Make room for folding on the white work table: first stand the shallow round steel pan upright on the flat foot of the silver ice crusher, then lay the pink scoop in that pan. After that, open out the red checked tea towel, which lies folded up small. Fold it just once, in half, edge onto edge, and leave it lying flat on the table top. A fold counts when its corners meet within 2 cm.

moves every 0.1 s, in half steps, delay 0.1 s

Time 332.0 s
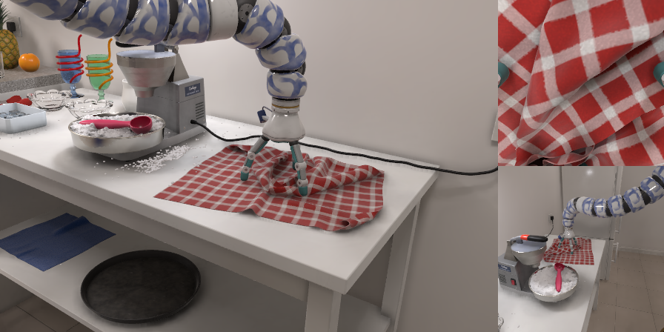C521 R522598487500600500600500496142t500419647i571541646m430541646e463514460

R502500495499518503500
R502500495501518502500
hold
Ri496500502
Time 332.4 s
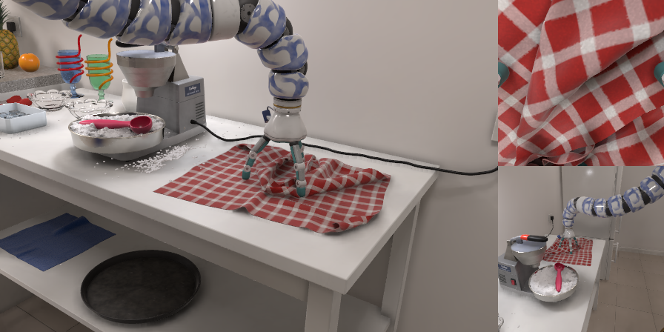C521 R523598487500600501599500488142t500419647i571541646m430540646e464514459

R499502498498504501500m500498501
hold
hold
R499502496i496500501
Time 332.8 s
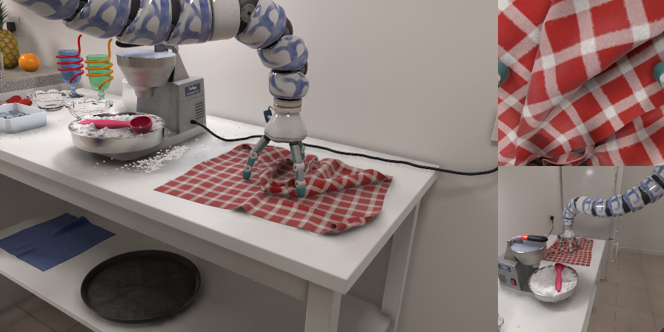C521 R523598487500600501599500487142t500419647i570541647m430540647e464514459

hold
hold
Ri496500501
Rm500499500
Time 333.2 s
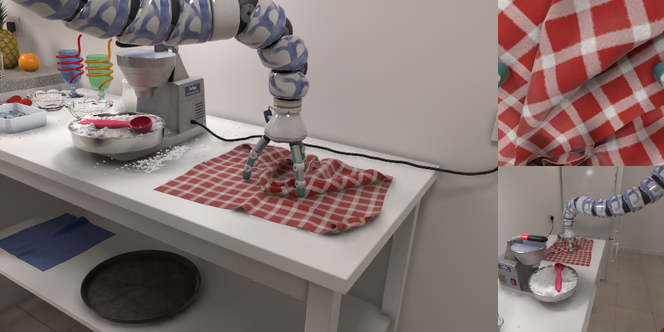C521 R523598487500600500599500487142t500419647i570541647m430540647e463514459

Ri496500501
hold
hold
hold
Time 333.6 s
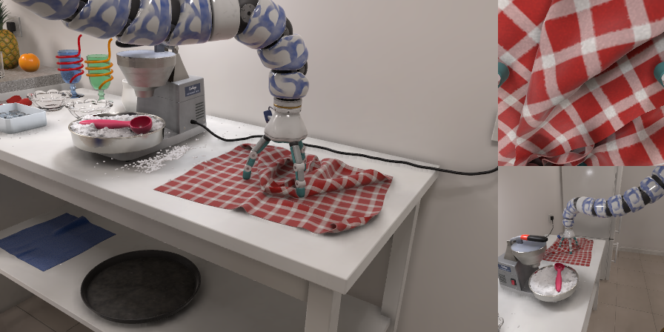C521 R523598487500600500599500487142t500419647i571541646m430540647e464514459

hold
hold
Ri495500501
hold
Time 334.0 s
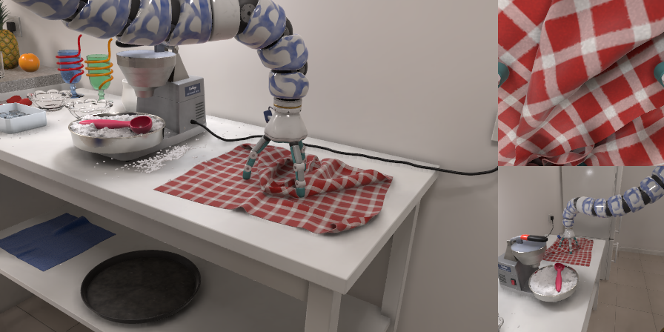C521 R523598487500600500599500487142t500419647i570541646m430540647e464514459

Rm499500500
hold
Ri496499502
hold
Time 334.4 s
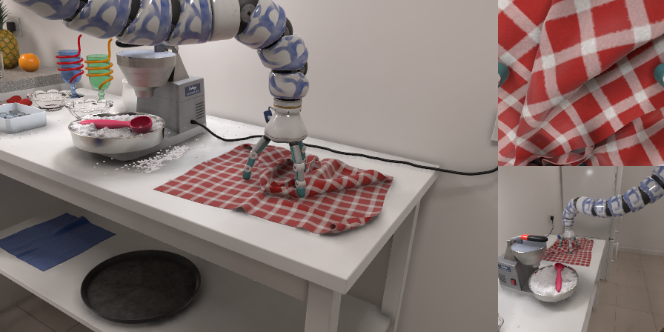C521 R523598487500600500599500487142t500419647i570541646m429541646e464514459

Rm501499501
hold
Ri496498502
hold
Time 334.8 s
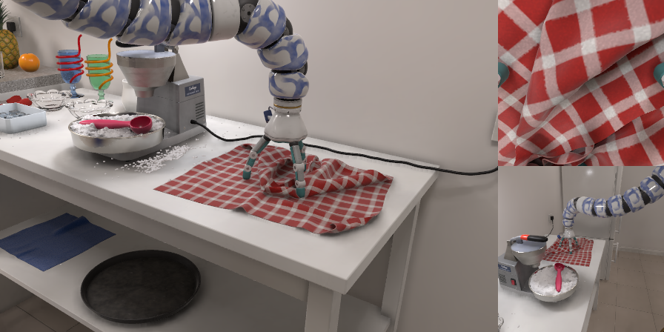C521 R523598487500600500599500487142t500419647i570541647m429541647e464514459

hold
hold
hold
Rm501499500
